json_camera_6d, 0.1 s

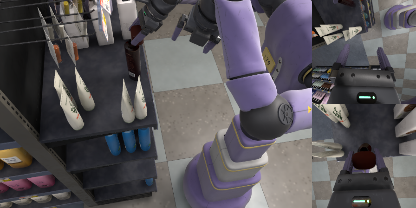R -68 -214 831, -63 49 60, -17 -84 51, 49. L 81 -142 614, -23 28 93, 93 35 12, 68. Camera 1863, 0 -52 -85
{"right": {"position": [-0.068, -0.214, 0.831], "rotation": [-0.758, -0.223, -0.613, -0.166, -0.843, 0.512], "gripper": 0.049}, "left": {"position": [0.081, -0.142, 0.614], "rotation": [0.292, -0.893, 0.343, 0.929, 0.350, 0.121], "gripper": 0.068}}

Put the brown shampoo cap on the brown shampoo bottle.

{"right": {"position": [-0.080, -0.208, 0.831], "rotation": [-0.756, -0.224, -0.615, -0.166, -0.843, 0.512], "gripper": 0.026}, "left": {"position": [0.081, -0.142, 0.614], "rotation": [0.292, -0.893, 0.342, 0.929, 0.350, 0.120], "gripper": 0.068}}
